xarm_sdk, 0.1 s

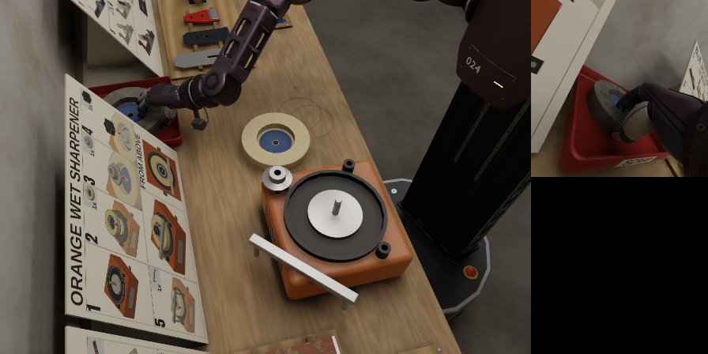R 659 -396 876, 34 -25 -91, 61 -67 41, 31, tips 13 17 105, 17 61 106, 3 59 105, -11 64 102, -23 56 91. Base. Camera 841 322 1676, -32 -47 -82, -84 54 2
arm.set_servo_cartesian([659.4, -395.6, 876.0, 155.5, -4.4, 44.2])
arm.set_gripper_position(322)
arm.move_thumb(13.0, 16.9, 104.7)
arm.move_index(17.4, 60.9, 106.0)
arm.move_middle(3.2, 59.3, 105.5)
arm.move_ring(-11.0, 64.2, 102.2)
arm.move_little(-22.6, 55.7, 91.4)
base.move(0.0, 0.0, 0.0)

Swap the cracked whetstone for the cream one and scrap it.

arm.set_servo_cartesian([658.7, -395.2, 880.0, 155.1, -4.3, 44.3])
arm.set_gripper_position(381)
arm.move_thumb(13.0, 13.9, 104.7)
arm.move_index(17.4, 64.9, 106.0)
arm.move_middle(3.2, 63.3, 105.5)
arm.move_ring(-11.0, 68.2, 102.2)
arm.move_little(-22.6, 60.7, 91.4)
base.move(-0.2, 0.1, 0.0)
